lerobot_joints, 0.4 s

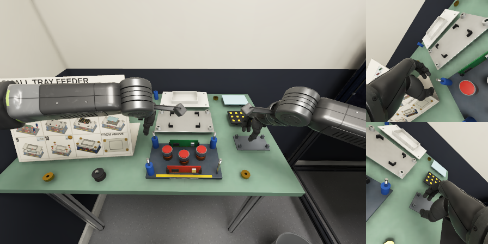R joints 99 58 -90 113 61 -69 61, 530 -236 91, 0 4 -100, 100 0 0, 32, tips 15 23 125, 24 70 126, 6 70 125, -10 41 66, -21 39 60. L joints 111 34 -100 110 60 -85 75, 528 130 121, 3 21 -98, -100 0 -3, 32, tips 14 -22 124, 24 -70 125, 6 -70 125, -10 -41 59, -22 -41 53. Torso joints 217. Base. Head 1 35. Camera 140 0 491, 75 1 -66, 1 -100 0
{"right_j1.pos": 98.6, "right_j2.pos": 58.2, "right_j3.pos": -89.8, "right_j4.pos": 112.7, "right_j5.pos": 61.3, "right_j6.pos": -69.3, "right_j7.pos": 60.6, "right_grip.pos": 33, "right_thumb_x.pos": 14.9, "right_thumb_y.pos": 23.0, "right_thumb_z.pos": 124.5, "right_index_x.pos": 24.2, "right_index_y.pos": 70.2, "right_index_z.pos": 125.6, "right_middle_x.pos": 5.9, "right_middle_y.pos": 70.1, "right_middle_z.pos": 125.2, "right_ring_x.pos": -9.8, "right_ring_y.pos": 40.6, "right_ring_z.pos": 65.9, "right_little_x.pos": -21.1, "right_little_y.pos": 38.7, "right_little_z.pos": 59.8, "left_j1.pos": 111.3, "left_j2.pos": 34.2, "left_j3.pos": -100.2, "left_j4.pos": 110.4, "left_j5.pos": 60.2, "left_j6.pos": -85.1, "left_j7.pos": 74.7, "left_grip.pos": 34, "left_thumb_x.pos": 14.4, "left_thumb_y.pos": -22.4, "left_thumb_z.pos": 124.3, "left_index_x.pos": 23.6, "left_index_y.pos": -69.6, "left_index_z.pos": 125.2, "left_middle_x.pos": 6.4, "left_middle_y.pos": -69.8, "left_middle_z.pos": 124.9, "left_ring_x.pos": -9.8, "left_ring_y.pos": -41.4, "left_ring_z.pos": 58.6, "left_little_x.pos": -22.0, "left_little_y.pos": -41.1, "left_little_z.pos": 53.0, "t1.pos": 217.4, "forward.pos": 0.0, "left.pos": 0.0, "turn_left.pos": 0.0, "pan.pos": 0.7, "tilt.pos": 34.9}

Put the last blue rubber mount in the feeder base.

{"right_j1.pos": 98.7, "right_j2.pos": 58.2, "right_j3.pos": -89.8, "right_j4.pos": 112.7, "right_j5.pos": 61.4, "right_j6.pos": -69.4, "right_j7.pos": 60.5, "right_grip.pos": 34, "right_thumb_x.pos": 15.0, "right_thumb_y.pos": 23.1, "right_thumb_z.pos": 124.5, "right_index_x.pos": 24.2, "right_index_y.pos": 70.0, "right_index_z.pos": 125.5, "right_middle_x.pos": 5.9, "right_middle_y.pos": 70.1, "right_middle_z.pos": 125.2, "right_ring_x.pos": -9.9, "right_ring_y.pos": 40.8, "right_ring_z.pos": 65.5, "right_little_x.pos": -20.9, "right_little_y.pos": 38.6, "right_little_z.pos": 59.9, "left_j1.pos": 113.5, "left_j2.pos": 41.0, "left_j3.pos": -99.1, "left_j4.pos": 111.9, "left_j5.pos": 62.4, "left_j6.pos": -84.5, "left_j7.pos": 68.8, "left_grip.pos": 37, "left_thumb_x.pos": 15.4, "left_thumb_y.pos": -21.4, "left_thumb_z.pos": 124.3, "left_index_x.pos": 23.6, "left_index_y.pos": -71.7, "left_index_z.pos": 125.2, "left_middle_x.pos": 6.4, "left_middle_y.pos": -71.5, "left_middle_z.pos": 124.9, "left_ring_x.pos": -9.8, "left_ring_y.pos": -40.4, "left_ring_z.pos": 64.6, "left_little_x.pos": -21.8, "left_little_y.pos": -40.6, "left_little_z.pos": 57.3, "t1.pos": 216.7, "forward.pos": 0.0, "left.pos": 0.0, "turn_left.pos": 0.0, "pan.pos": 0.7, "tilt.pos": 34.9}
